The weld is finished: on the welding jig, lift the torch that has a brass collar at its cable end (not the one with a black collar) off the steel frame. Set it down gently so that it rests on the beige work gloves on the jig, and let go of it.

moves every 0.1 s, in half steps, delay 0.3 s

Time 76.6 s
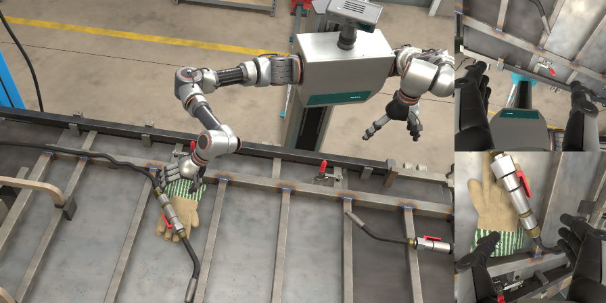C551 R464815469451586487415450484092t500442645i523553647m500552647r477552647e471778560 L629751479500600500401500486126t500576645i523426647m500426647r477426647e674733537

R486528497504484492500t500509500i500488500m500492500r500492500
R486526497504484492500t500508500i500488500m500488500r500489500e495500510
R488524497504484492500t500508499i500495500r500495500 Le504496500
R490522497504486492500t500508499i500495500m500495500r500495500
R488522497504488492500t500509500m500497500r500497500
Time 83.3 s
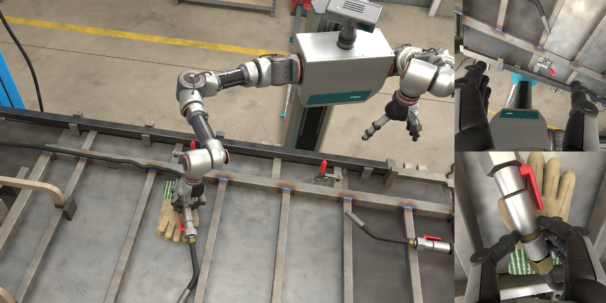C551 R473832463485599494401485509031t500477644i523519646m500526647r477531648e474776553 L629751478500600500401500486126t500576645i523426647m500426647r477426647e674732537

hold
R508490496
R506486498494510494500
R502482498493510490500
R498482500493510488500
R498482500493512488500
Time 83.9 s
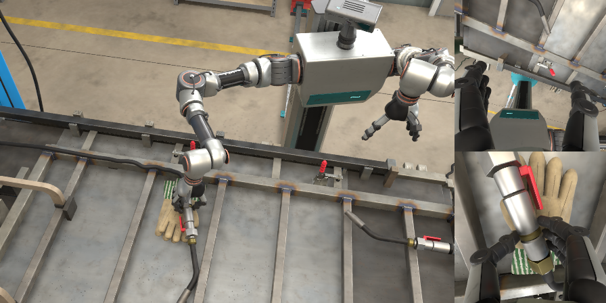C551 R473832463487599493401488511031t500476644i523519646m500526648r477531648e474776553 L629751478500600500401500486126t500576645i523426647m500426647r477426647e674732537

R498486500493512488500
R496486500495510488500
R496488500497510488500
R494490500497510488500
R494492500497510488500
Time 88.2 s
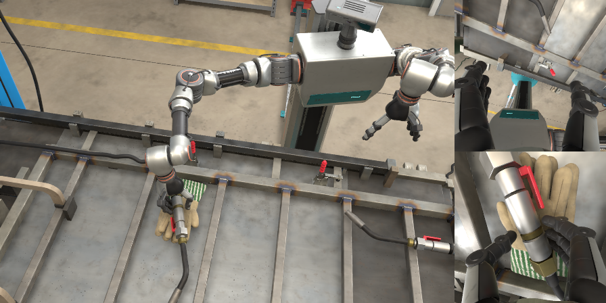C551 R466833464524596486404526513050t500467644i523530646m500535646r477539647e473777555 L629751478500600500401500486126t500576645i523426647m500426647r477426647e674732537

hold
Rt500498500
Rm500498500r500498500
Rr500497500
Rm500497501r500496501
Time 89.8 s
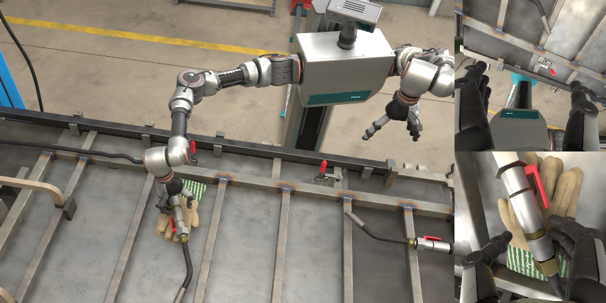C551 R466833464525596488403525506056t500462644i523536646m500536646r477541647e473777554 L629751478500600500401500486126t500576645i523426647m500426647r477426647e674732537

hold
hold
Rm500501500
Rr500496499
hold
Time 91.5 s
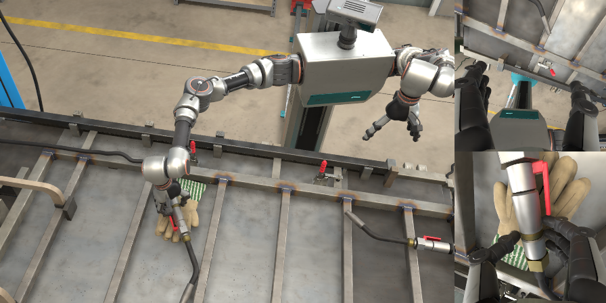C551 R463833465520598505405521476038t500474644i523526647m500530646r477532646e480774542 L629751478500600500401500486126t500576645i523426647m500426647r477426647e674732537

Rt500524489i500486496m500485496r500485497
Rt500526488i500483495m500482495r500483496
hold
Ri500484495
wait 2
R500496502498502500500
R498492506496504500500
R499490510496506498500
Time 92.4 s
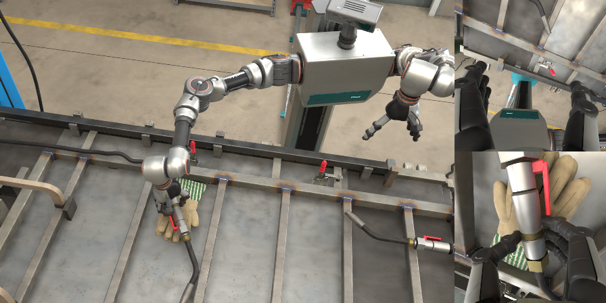C551 R463833465520598505405521476030t500479643i523524646m500527646r477529646e480774542 L629751478500600500401500486126t500576645i523426647m500426647r477426647e674732537

R501490516496506498500
R503492520
R505496522
R507498520
R505502518502500500500
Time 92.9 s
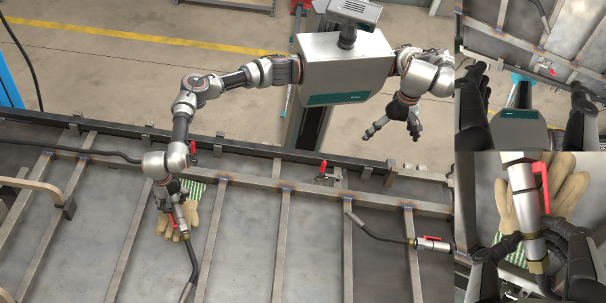C551 R463832468521598502405521478030t500479643i523524646m500527646r477529646e476775549 L629751478500600500401500486126t500576645i523426647m500426647r477426647e674732537

R503504514
R504504508502498500500
R504504504502498500500
R504504502502500500500
R502502502502500500500
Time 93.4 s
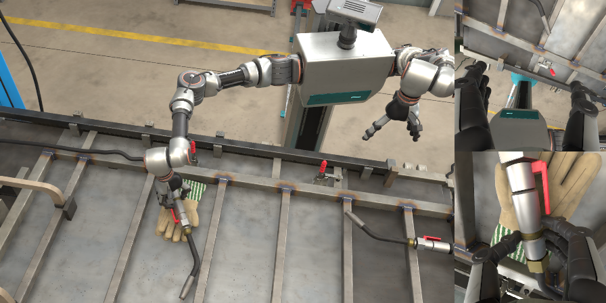C551 R464833472520598504405520477030t500479643i523524646m500527646r477529646e474777553 L629751478500600500401500486126t500576645i523426647m500426647r477426647e674732537

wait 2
R502502500t500520492i500488497m500486497r500486497
R502504500t500514495i500492498m500490498r500491498
Rt500505499i500497500m500497500r500497500
R502502500502498500500t500499500i500501500m500501500r500501500
R500502500502496498500i500501500m500501500r500501500
R500500502500496498500t500501500i500499500m500499500r500499500
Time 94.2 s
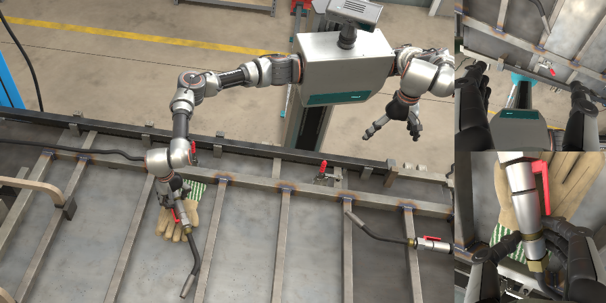C551 R464834472520598504405520477031t500479644i523524646m500527646r477530646e474777552 L629751479500600500401500486126t500576645i523426647m500426647r477426647e674732537

R500500502500496500500t500500499i500499500m500499500r500499500
R498500500500494500500t500498500i500501500m500502500r500502500
R498500500500494500500t500487500i500509499m500509499r500509499
R498500498500496500500t500479500i500516499m500515499r500514500
Rt500481501i500513500m500511500r500510500
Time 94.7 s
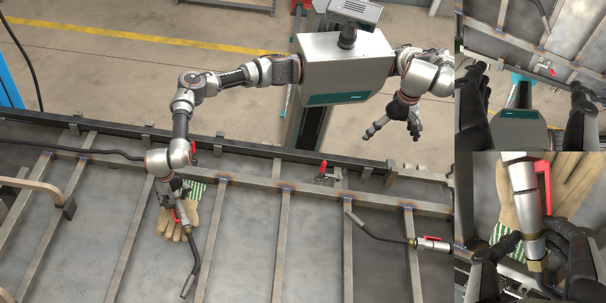C551 R464833472520598506406521473035t500477644i523526647m500529647r477531647e474777552 L629751478500600500401500486126t500576645i523426647m500426647r477426647e674732537

R500500500500498500500t500489500i500507500m500504500r500504500
Rt500496500r500498500
hold
R500498500t500497500i500503500m500502500r500501500
R500494500t500495500i500505500m500504500r500504500
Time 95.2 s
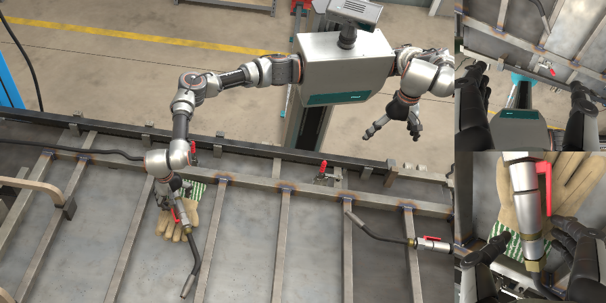C551 R464833472520598506407521470065t500458644i523540646m500541646r477542646e475776551 L629751478500600500401500486126t500576645i523426647m500426647r477426647e674732537

R500486500t500497500i500503500m500502500r500502500
R498478500t500493500i500507500m500507500r500507500
R498470502t500498500i500502500m500502500r500502500
R498460504t500493500i500507500m500507500r500507500
R496450504t500498500i500502500m500501500r500501500
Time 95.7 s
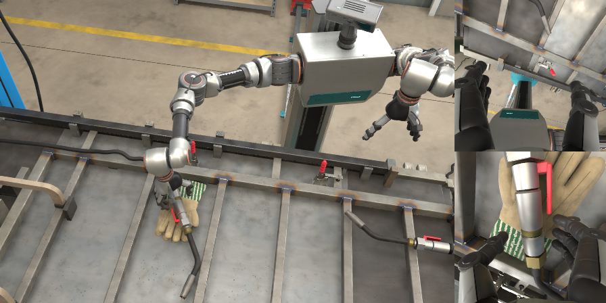C551 R463830472520598506407521470074t500453644i523545646m500545646r477545647e475776551 L629751478500600500401500486126t500576645i523426647m500426647r477426647e674732537

R498440504500500496500t500493500i500507500m500507500r500507500
R502434506500500492500t500498500i500501500m500502500r500501500e508474494
R511428511499500490500t500493500i500506500m500507500r500507500
R523424517499500488500t500499500i500501500m500501500r500501500
R535426524499500486500t500494500i500506500m500506500r500506500
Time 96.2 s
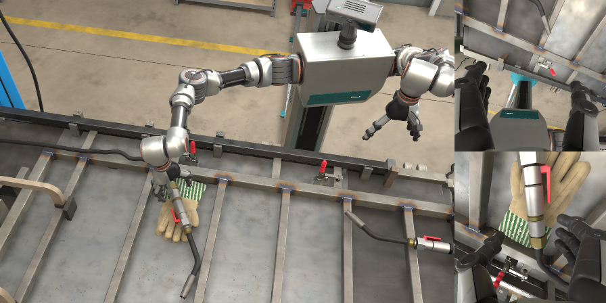C551 R464814473524597505408524470085t500448645i523550647m500551646r477550647e476772551 L629751478500600500401500486126t500576645i523426647m500426647r477426647e674732537

R547430527499500486500t500490500i500510500m500510500r500510500
R554436529501500488500t500487501i500515500m500515500r500514500
R558444529501500490500t500483500i500516500m500516500r500514500
R556454529501498490500t500488501i500510501m500509501r500513500
R548462529500498492500i500508500m500507500e491496521
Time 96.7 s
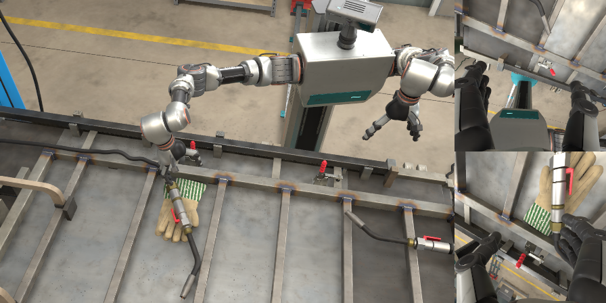C551 R476794480534594503411533470109t500437645i523564647m500564647r477563647e474769556 L629751479500600500401500486126t500576645i523426647m500426647r477426647e674732537

R535474522500500494500t500495500
R523484513500500494500
R512494507t500497499
hold
hold
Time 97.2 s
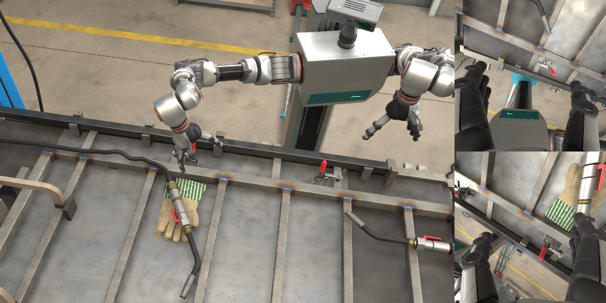C551 R486786486539592503413538469126t500426645i523574647m500574647r477574647e472769561 L629751479500600500401500486126t500576645i523426647m500426647r477426647e675731536

hold
hold
R502500500
hold
R500500500
hold
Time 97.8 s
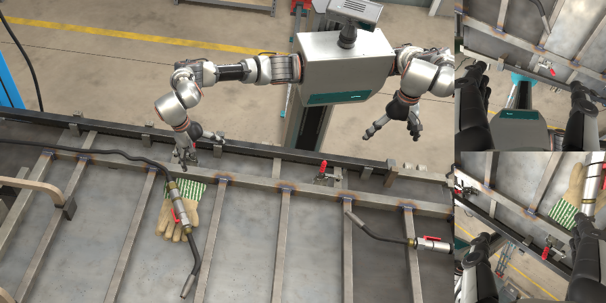C551 R486786486539592503413538469126t500425645i523575647m500574647r477574647e471769561 L629751479500600500401500486126t500576645i523426647m500426647r477426647e675731536

hold
hold
hold
hold
hold
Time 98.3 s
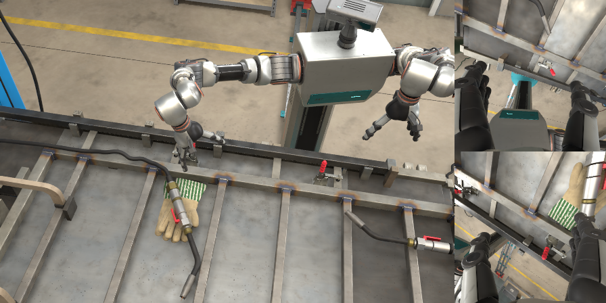C551 R486786486539592503413539469126t500425645i523575647m500574647r477574647e471769561 L629751479500600500401500486126t500576645i523426647m500426647r477426647e675731536

hold
hold
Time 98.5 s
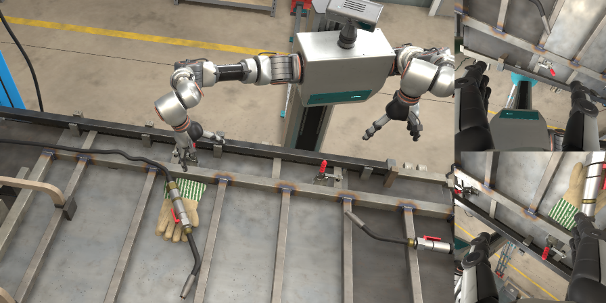C551 R486786486539592503413539469126t500425645i523575647m500574647r477574647e471769561 L629751479500600500401500486126t500576645i523426647m500426647r477426647e675731536

hold
hold
hold
hold
hold
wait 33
done
